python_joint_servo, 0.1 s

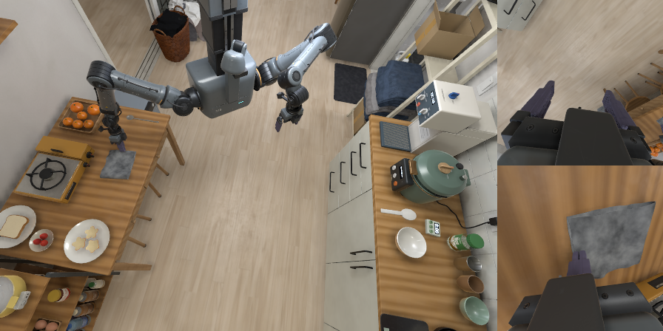R joints 30 132 -137 111 30 13 5, -76 -649 27, 33 -17 -93, 82 -43 37, 1. L joints 156 33 -118 116 -78 53 165, 370 170 386, 0 0 -100, 0 -100 0, 94. Torso joints 512. Base. Camera 833 -358 1342, -33 25 -91, 46 89 7
right.servo_j([0.527, 2.305, -2.384, 1.945, 0.519, 0.227, 0.095])
right.gripper.move(0.001)
left.servo_j([2.720, 0.569, -2.060, 2.030, -1.363, 0.920, 2.886])
left.gripper.move(0.094)
torso.move(0.512)
base.move(0.000, 0.000, 0.000)

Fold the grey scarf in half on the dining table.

right.servo_j([0.534, 2.306, -2.400, 1.939, 0.526, 0.233, 0.089])
right.gripper.move(0.000)
